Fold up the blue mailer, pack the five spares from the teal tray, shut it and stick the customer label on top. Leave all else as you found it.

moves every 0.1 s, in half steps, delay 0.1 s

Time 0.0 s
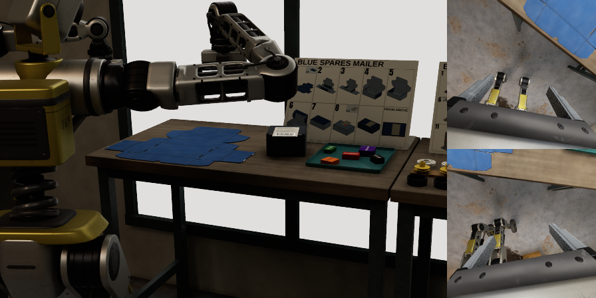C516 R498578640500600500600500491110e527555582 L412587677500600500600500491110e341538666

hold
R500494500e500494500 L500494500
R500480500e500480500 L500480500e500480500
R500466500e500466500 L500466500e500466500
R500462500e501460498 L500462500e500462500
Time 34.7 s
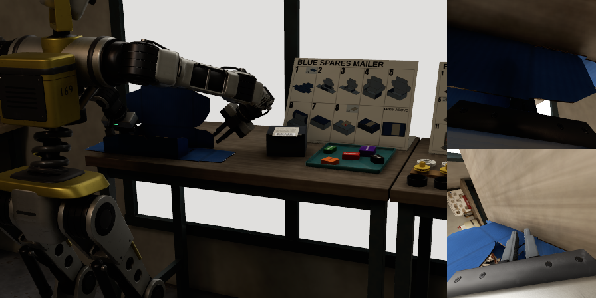C516 R485629741430565529560576475014e507573659 L418633750524583551409500542002e341559739

R474504448503506497500
R463502451505508497500
R453500461503506490500
R451498475498506480500
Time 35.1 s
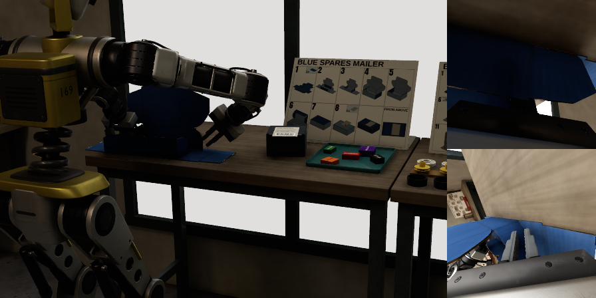C516 R478630732433566535561575474014e514572646 L418633750525583551410500543002e341559739

R455494489494506471500
R464494495492506464500e506444521
R472494502493506460500e498446533
R475496505496506459500e492450541
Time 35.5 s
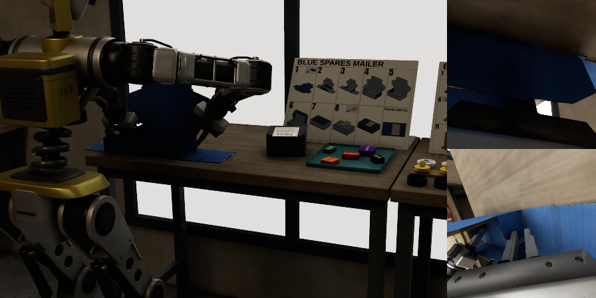C516 R470628729452581535575558468013e517564644 L418633750525583551410500543002e341559739

R479498508498508460500
R482498511500508458500
R482498518507510462500
R482498526516510469500
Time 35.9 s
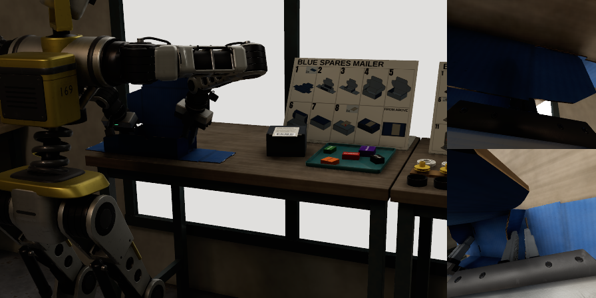C516 R466628731481591536587533464013e515554653 L418633750524583551410500543002e341559739

R482500538522510477500
R484498552525508487500
R490486539517504493500
R495470515507502498500
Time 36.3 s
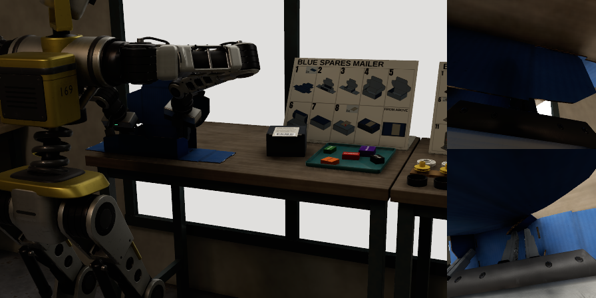C516 R462627739496586551589526462013e510555661 L418633750524583551410500543002e341559739

R500452494500500500500e506470494
R501446477495498503500e513462483
R500458479
R502478488
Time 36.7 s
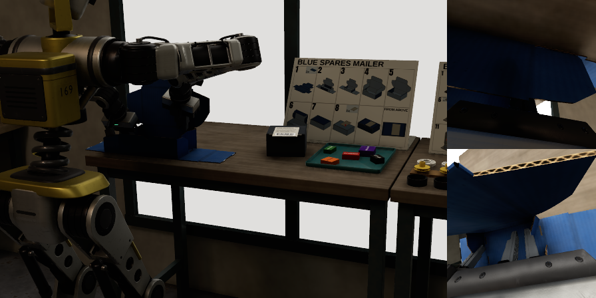C516 R461617737496586550589526463014e511550660 L418633750524583551410500543002e341559739

R501492498498500501500
hold
hold
R502502501
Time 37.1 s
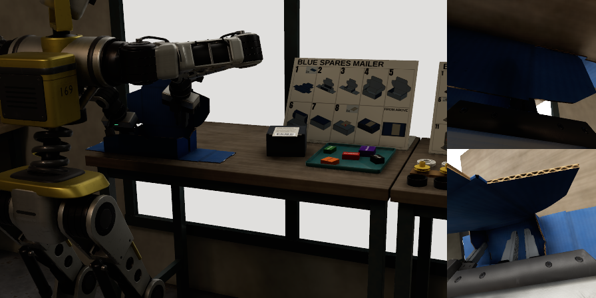C516 R461615736495587549589526462014e512548658 L418633750524583551410500543002e341559739

hold
R502502499500500500486
R524500482496498507500
R553498462493498515500
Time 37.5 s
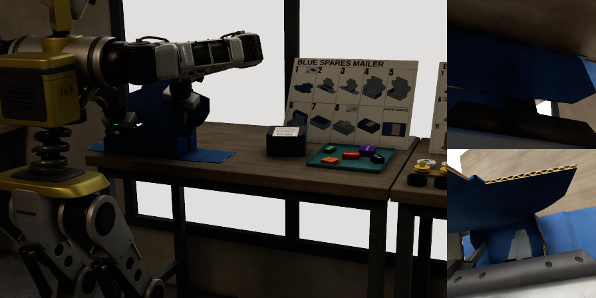C516 R462615735495587549589527463000e512548658 L418633750524583551410500543002e341559739

R574496449492498520500
R577500446491496522500
R578506449494496521500e527504410
R578514450496496522500e519508416
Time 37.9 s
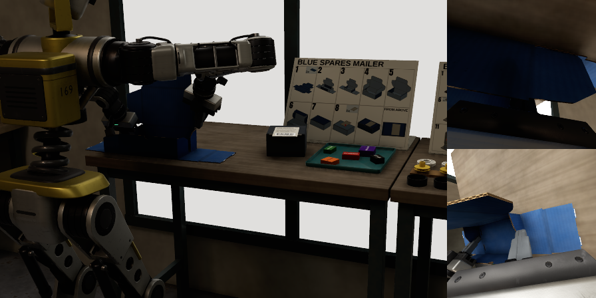C516 R477615725481588544585537463000e520549641 L418633750524583551410500543002e341559739

R579522453497494522500 L496514501497498497500
R581526453499494523500 L496512501494498492500
R579526453501494523500 L496510501491498487500
R577524454502496521500 L496508501492500485500
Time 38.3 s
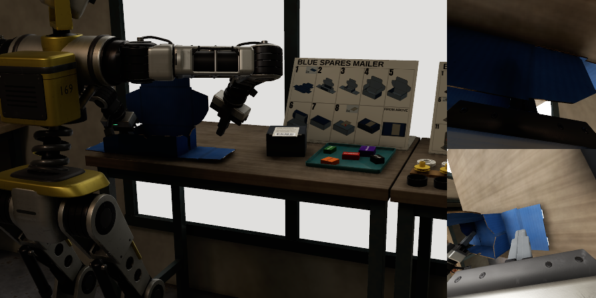C516 R494619714465584542579550465000e523552624 L418633750528583549410505543002e339559739

R554542468500496515500 L496508499493500488500
R525564487
R498564499 L498512499
R486546506
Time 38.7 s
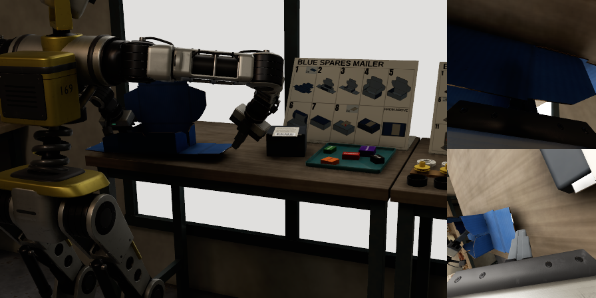C516 R504629708457580541575557467000e523557619 L418633750531582548410510542002e336559739

R473524513
R466506517e501498519
R461482518502502499500e502486507
R464460516507506498500e503478497
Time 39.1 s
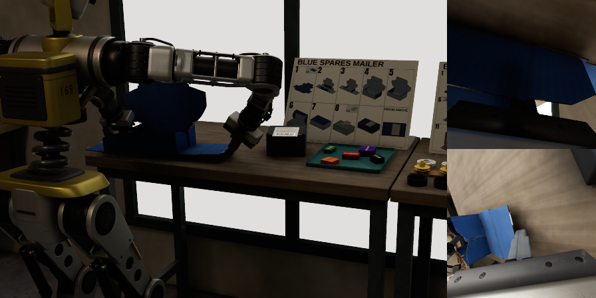C516 R498633711457580541575557467000e522559623 L418633750531582548410509542003e336559739

R459450519509506497500e502478492 L502510499498500499500
R452452519509506497500 L503512497500500506500
R454452522510508495500 L505514497503500511500
R456456522509508492500 L505514497503498511500
